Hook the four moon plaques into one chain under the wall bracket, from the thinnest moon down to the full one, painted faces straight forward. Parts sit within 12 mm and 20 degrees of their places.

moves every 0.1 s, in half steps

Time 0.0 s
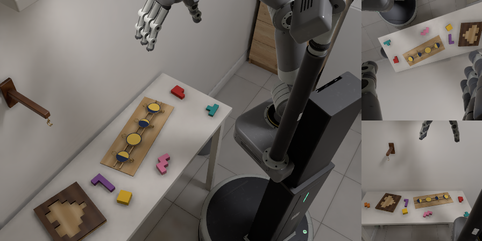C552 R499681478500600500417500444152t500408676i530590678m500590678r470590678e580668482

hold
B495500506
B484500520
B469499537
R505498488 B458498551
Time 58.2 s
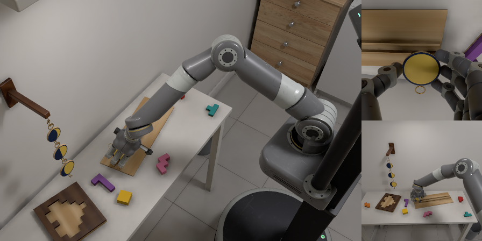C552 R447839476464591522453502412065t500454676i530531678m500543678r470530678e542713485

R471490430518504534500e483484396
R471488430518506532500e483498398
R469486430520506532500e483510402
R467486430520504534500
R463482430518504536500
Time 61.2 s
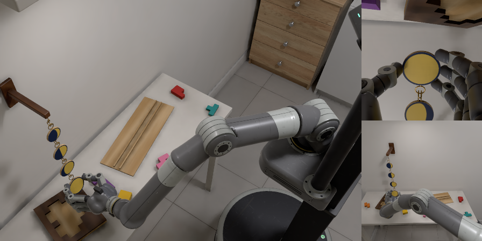C552 R413829431420527554444499417065t500454676i530531678m500543678r470530678e532743425

R496508504508500512500
R496508504508500514500
R496508502506500512500
R496508502506500508500e498528498
R498506504504500504500
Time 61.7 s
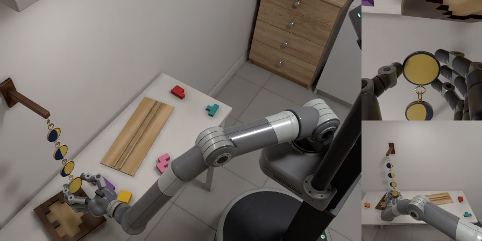C552 R412830431418514555444498417065t500454676i530530678m500543678r470530678e532752422

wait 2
R502504500
Rt500506499i500498499m500497499r500497499
Rt500502500i500499500m500499500r500499500
Rt500499500i500501500m500501500r500501500
Rt500498500i500502500m500502500r500502500
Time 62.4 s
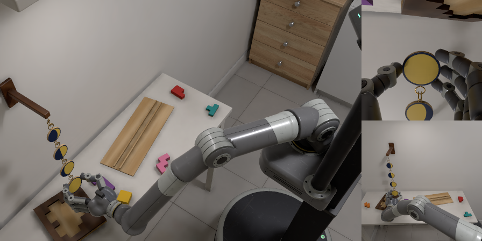C552 R412831432418513555444499417068t500453676i530531678m500544678r470531678e532752422

Rt500497500i500504500m500503500r500503500
Rt500496500i500505500m500505500r500504500
Rt500487500i500520500m500512500r500519500
Ri500520500m500510500r500522500
Rt500493500m500505500r500517500
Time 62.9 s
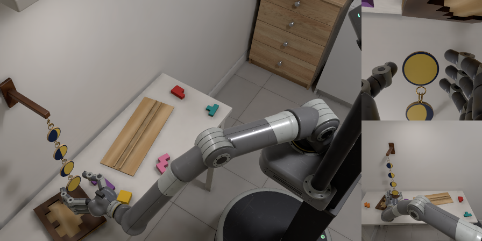C552 R412831432418514555444499417089t500442676i530550678m500555678r470550678e532752422

Rt500501500
Rt500502500m500499500
Rt500502500
R502500500
R512498492
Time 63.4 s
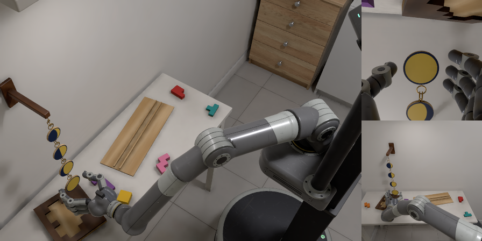C552 R412831432418514555444499417088t500443676i530554678m500554678r470554678e532752422

R524496484
R534492478498500498500
R540488475498500496500
R546472469494502492500
R552458461492502488500
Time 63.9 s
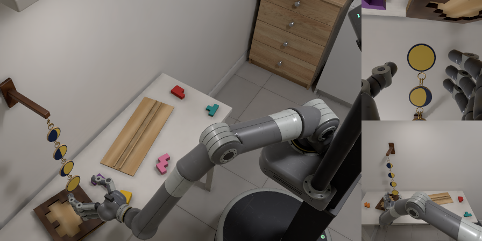C552 R423827424418519554444498417088t500443676i530554678m500554678r470554678e535742418

R551452459490500486500
R546458465490500486500
R534468476494502490500
R522480484496502492500
R510490490
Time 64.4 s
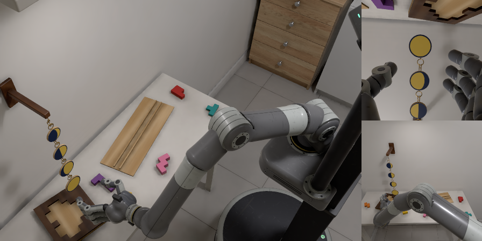C552 R433818417421531553444499417088t500443676i530554678m500554678r470554678e540725419

hold
R500500500
hold
hold
hold
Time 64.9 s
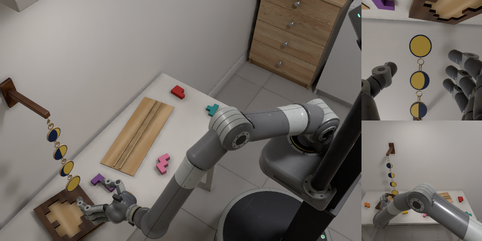C552 R433818417421531553444499417088t500443676i530554678m500554678r470554678e541725419

hold
hold
hold
hold
hold
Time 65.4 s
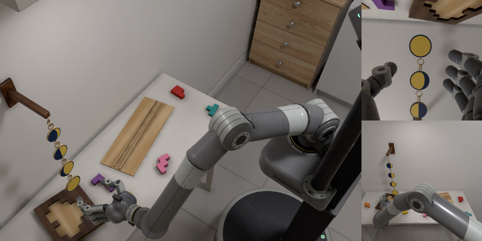C552 R433818417421531553444499417088t500443676i530554678m500554678r470554678e541725419

done
